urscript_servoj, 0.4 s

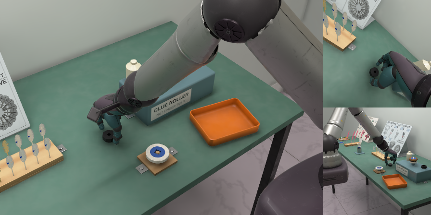R joints -53 49 -25 101 0 0 33, 540 277 26, 0 0 -100, 99 15 0, 30, tips 15 15 125, 15 78 126, 6 43 74, -10 41 64, -21 39 59. Torso joints 630. Camera -166 581 791, 63 -41 -66, -51 -86 4
servoj([-0.9209, 0.8595, -0.4406, 1.7678, -0.0006, -0.0045, 0.5732])
rq_move(175)
set_thumb([0.015, 0.015, 0.125])
set_index([0.015, 0.078, 0.126])
set_middle([0.006, 0.043, 0.074])
set_ring([-0.010, 0.041, 0.064])
set_little([-0.021, 0.039, 0.059])
set_torso([0.630])

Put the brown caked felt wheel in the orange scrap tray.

servoj([-0.9248, 0.8159, -0.4467, 1.7747, -0.0074, 0.0303, 0.5630])
set_thumb([0.015, 0.015, 0.124])
set_index([0.016, 0.079, 0.126])
set_ring([-0.010, 0.040, 0.066])
